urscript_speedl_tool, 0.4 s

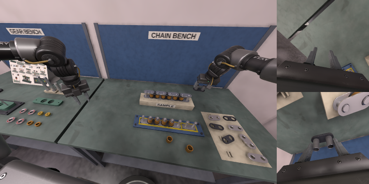R 459 416 538, 11 92 38, -97 0 26, 66. L -318 392 370, 0 100 0, 86 0 52, 39. Base. Camera 563, 0 66 75, 100 0 0

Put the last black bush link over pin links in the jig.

speedl(in_tool([0.162, 0.026, -0.082, -0.06, 0.01, -0.15]), a=5) # right
rq_move(126) # right
speedl(in_tool([0.000, 0.000, 0.000, 0.00, 0.00, 0.00]), a=5) # left
rq_move(164) # left
set_base([0.000, 0.000, 0.000])
